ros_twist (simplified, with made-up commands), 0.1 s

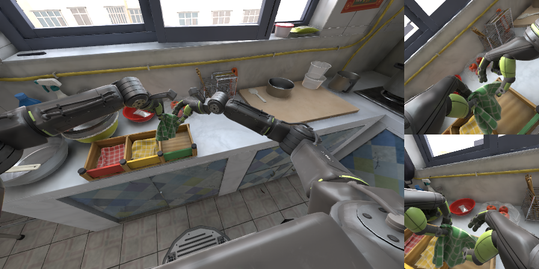R 593 -32 189, 0 72 -70, 100 5 5, 46, tips 15 16 124, 24 78 125, 6 77 125, -10 41 66, -22 39 59. L 576 33 213, 3 -4 -100, -98 20 -4, 0, tips 23 -48 121, 17 -60 126, 6 -46 121, -10 -43 56, -22 -42 51. Base. Head -15 48. Camera 100 -21 603, 64 -17 -74, -26 -97 0

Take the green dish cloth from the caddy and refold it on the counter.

right_twist: {linear: {x: -0.002, y: 0.028, z: -0.021}, angular: {x: 0.00, y: 0.00, z: 0.00}}
right_gripper: {position: 0.046}
right_thumb: {thumb_x: 0.000, thumb_y: 0.000, thumb_z: 0.000}
right_index: {index_x: 0.000, index_y: 0.000, index_z: 0.000}
right_middle: {middle_x: 0.000, middle_y: 0.000, middle_z: 0.000}
right_ring: {ring_x: 0.000, ring_y: 0.000, ring_z: 0.000}
right_little: {little_x: 0.000, little_y: 0.000, little_z: 0.000}
left_twist: {linear: {x: 0.000, y: 0.000, z: 0.000}, angular: {x: 0.00, y: 0.00, z: 0.00}}
left_gripper: {position: 0.000}
left_thumb: {thumb_x: 0.000, thumb_y: 0.000, thumb_z: 0.000}
left_index: {index_x: 0.000, index_y: 0.000, index_z: 0.000}
left_middle: {middle_x: 0.000, middle_y: 0.000, middle_z: 0.000}
left_ring: {ring_x: 0.000, ring_y: 0.000, ring_z: 0.000}
left_little: {little_x: 0.000, little_y: 0.000, little_z: 0.000}
cmd_vel: {linear: {x: 0.000, y: 0.000}, angular: {z: 0.00}}
head: {pan: 0.00, tilt: 0.00}
